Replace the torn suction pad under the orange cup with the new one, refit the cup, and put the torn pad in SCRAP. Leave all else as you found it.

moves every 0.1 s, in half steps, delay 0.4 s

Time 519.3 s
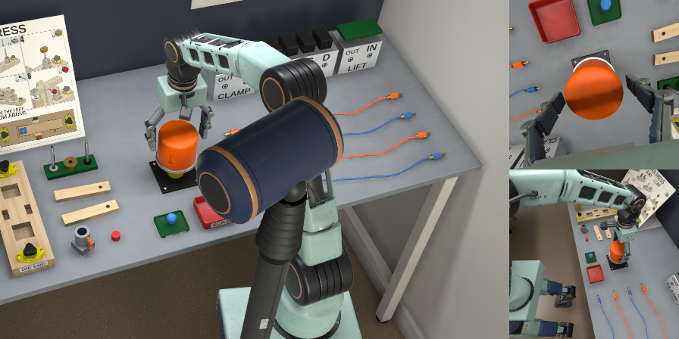C550 R503865574500600500409500459112e551757511

R500500500500500500490
R500500500500500500490
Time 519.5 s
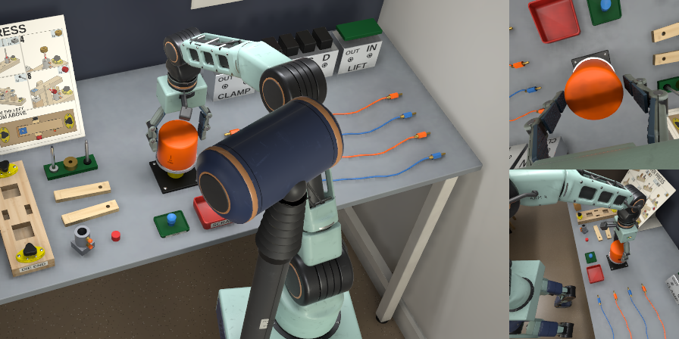C550 R503865574500600500409500459099e551757511

R500500500500500500490
hold
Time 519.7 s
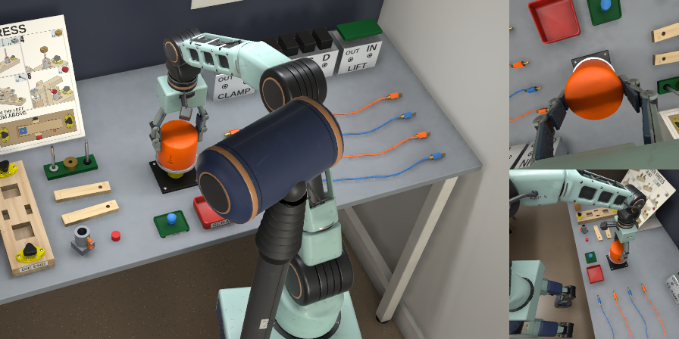C550 R503865574500600500409500459089e551757511

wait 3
R500482500
R500462500
R500438500
R501424507
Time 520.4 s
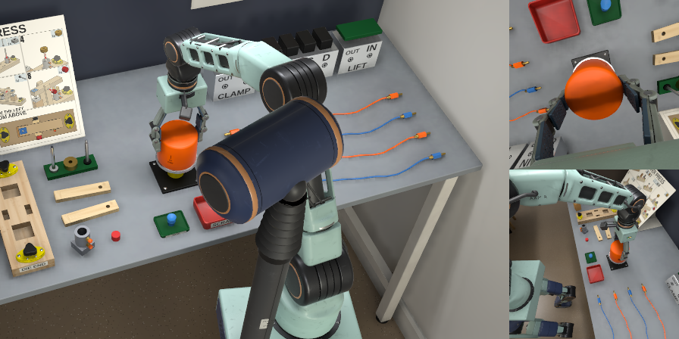C550 R503865574500600500409500459089e551757511

R507434534
R514456566
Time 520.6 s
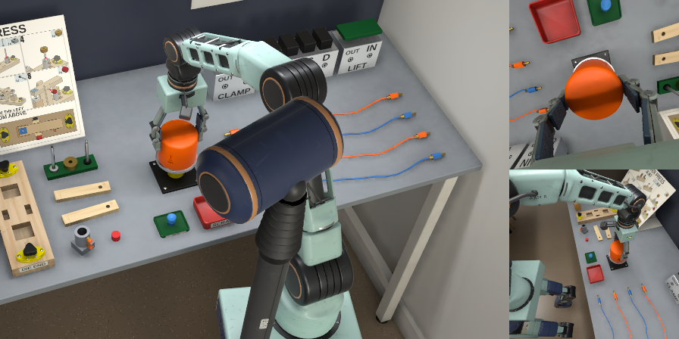C550 R503864574500600500409500459089e552757510

R518482587
R520496596
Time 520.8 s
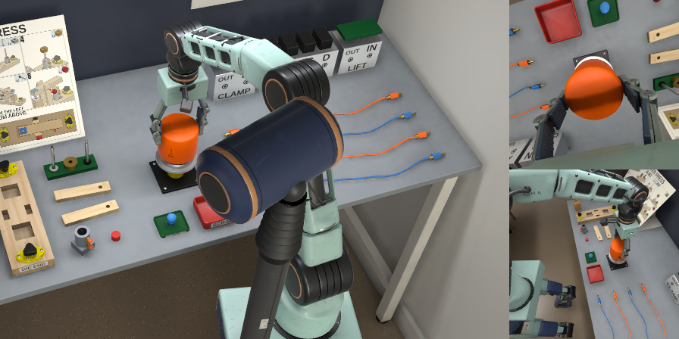C550 R503858574500600500409500459089e553756508

R522508597
R520516596
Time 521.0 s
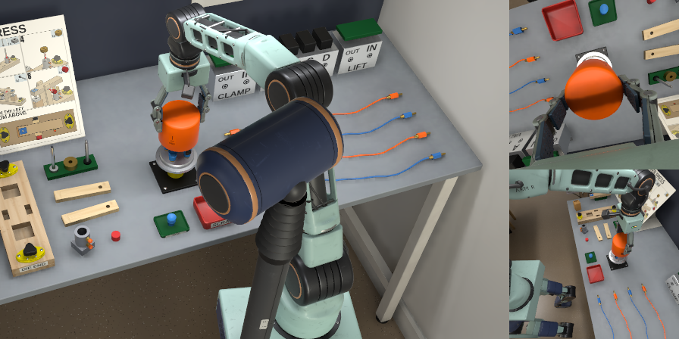C550 R504849577500600501409500459089e553755508

R514544571
R508574547
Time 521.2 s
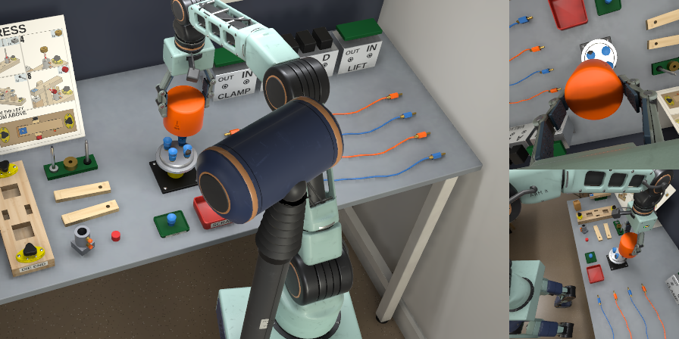C550 R506847586500600499409500459089e553759514

R505588523
R503588506
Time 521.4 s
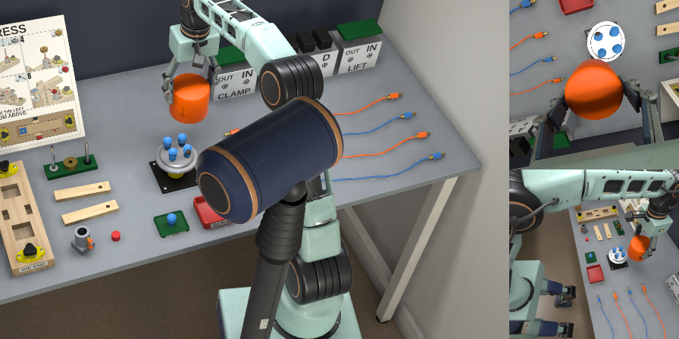C550 R509847597500600499409500459089e551765522

R500580500
R499572499
